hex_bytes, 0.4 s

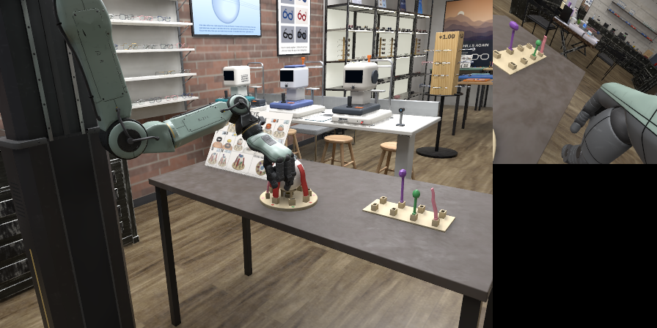R 88 377 1023, 8 100 2, 76 -4 -65, 11, tips 20 35 148, 21 77 150, 8 53 89, -13 48 80. Base. Camera 1314, -1 29 96, 100 4 0

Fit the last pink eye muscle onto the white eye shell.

675B2D7E583884952FE7C800800800800800800800800800800800800800800800
